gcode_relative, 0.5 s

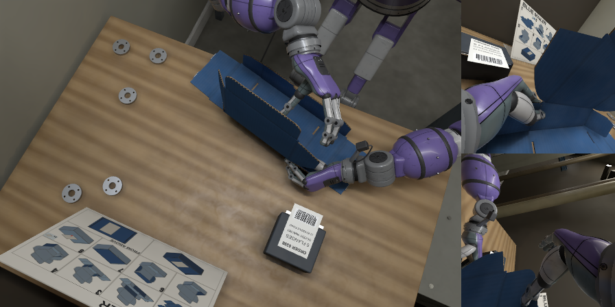R 575 59 1097, 74 15 -66, 11 93 34, 96, tips 15 -12 123, 21 106 124, 4 106 125, -12 107 122. L 577 68 849, -11 -89 -45, -99 9 7, 0, tips 17 -40 124, 22 -53 126, 4 -49 124, -12 -46 120. Base. Camera 883 95 1792, -23 -17 -96, -58 82 -1

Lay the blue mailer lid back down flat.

T1 G91 G1 X44.1 Y-4.8 Z-2.2 A0.3 B-1.5 C-2.9 S96.0
T2 G91 G1 X0.0 Y0.3 Z-2.1
T2 M100 (thumb) -1.6 0.5 -0.1
T2 M100 (ring) -0.5 -1.2 0.2
